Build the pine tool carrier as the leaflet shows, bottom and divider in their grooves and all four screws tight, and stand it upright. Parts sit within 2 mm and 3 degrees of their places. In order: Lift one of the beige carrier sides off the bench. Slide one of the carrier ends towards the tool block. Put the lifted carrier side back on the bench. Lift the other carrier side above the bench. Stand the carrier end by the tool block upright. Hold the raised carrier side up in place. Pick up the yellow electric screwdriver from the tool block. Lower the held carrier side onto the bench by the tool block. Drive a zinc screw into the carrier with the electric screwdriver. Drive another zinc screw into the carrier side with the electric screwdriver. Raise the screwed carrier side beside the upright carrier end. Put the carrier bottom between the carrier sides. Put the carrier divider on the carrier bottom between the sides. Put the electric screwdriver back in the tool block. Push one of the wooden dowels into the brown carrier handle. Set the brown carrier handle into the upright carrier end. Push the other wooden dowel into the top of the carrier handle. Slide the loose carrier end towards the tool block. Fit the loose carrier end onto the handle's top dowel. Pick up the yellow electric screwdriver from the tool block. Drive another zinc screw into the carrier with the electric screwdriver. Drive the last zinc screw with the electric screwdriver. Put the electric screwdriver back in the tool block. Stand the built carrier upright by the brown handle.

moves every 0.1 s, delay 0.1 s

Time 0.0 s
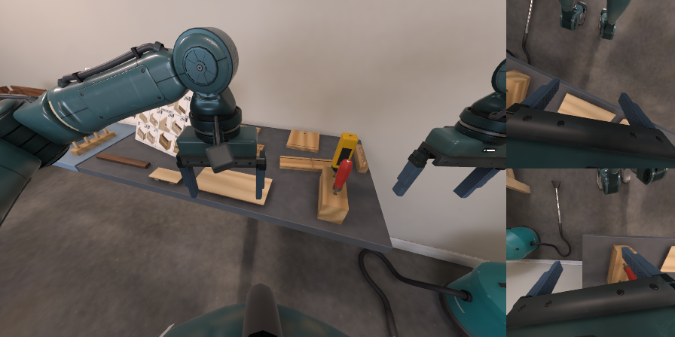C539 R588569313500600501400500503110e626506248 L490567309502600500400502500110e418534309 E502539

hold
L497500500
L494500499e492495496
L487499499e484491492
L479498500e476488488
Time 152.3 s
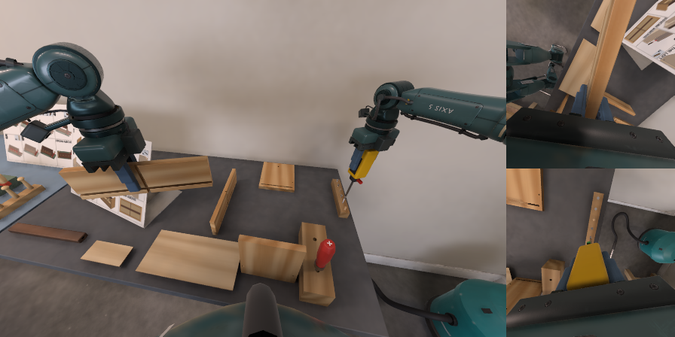C539 R587591363500600499597500524042e609530291 L440571319501600499483501599015e381538280 E502539

hold
hold
hold
hold
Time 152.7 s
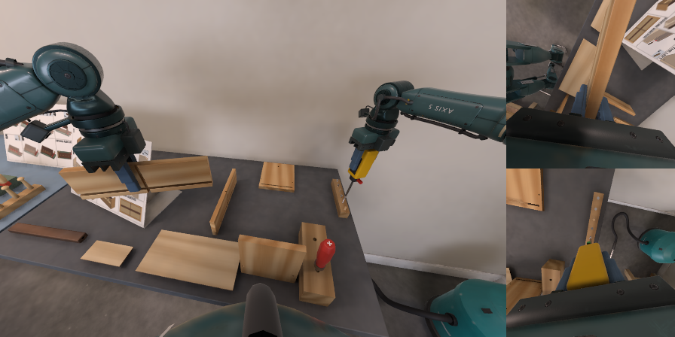C539 R587591363500600499597500524042e609530291 L440571319501600499483501599015e381538280 E502539

hold
hold
hold
hold
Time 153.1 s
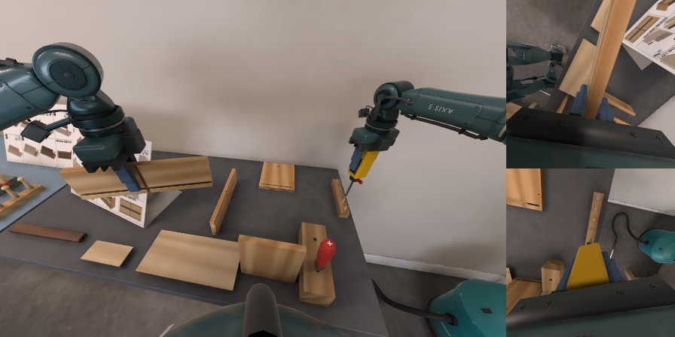C539 R587591363500600499597500524042e609530291 L440571319501600499483501599015e381538280 E502539

hold
hold
hold
hold
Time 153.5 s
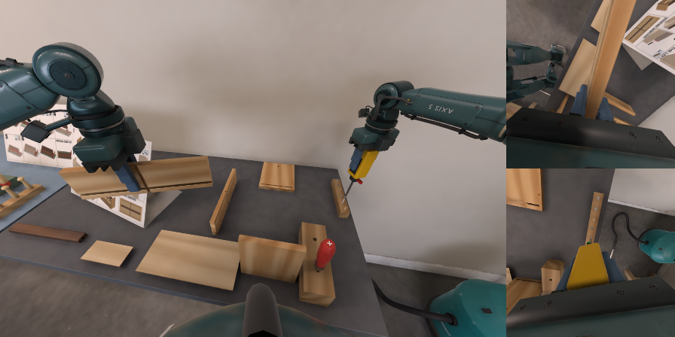C539 R587592363500600499597500524042e609530291 L440571319501600499483501599015e381538280 E502539

hold
hold
hold
hold
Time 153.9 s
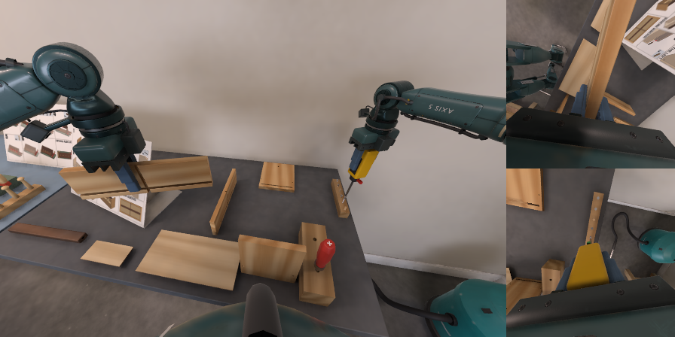C539 R587592363500600499597500524042e609530291 L440571319501600499483501599015e381538280 E502539

hold
hold
hold
hold
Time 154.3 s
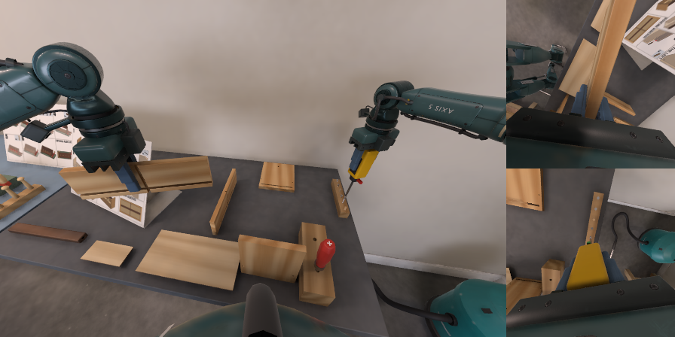C539 R587592363500600499597500524042e609530291 L440571319501600499483501599015e381538280 E502539

hold
hold
hold
hold
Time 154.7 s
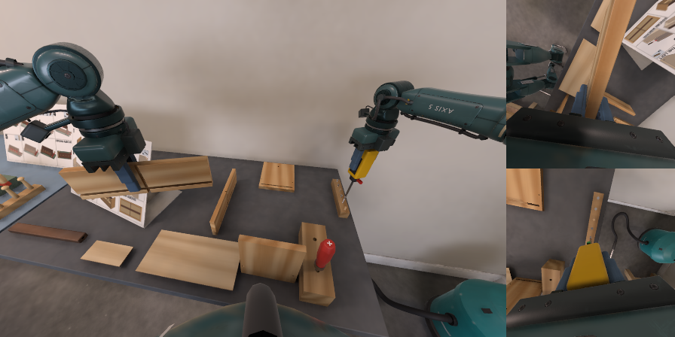C539 R587592363500600499597500524042e609530291 L440571319501600499483501599015e381538280 E502539

hold
hold
hold
hold
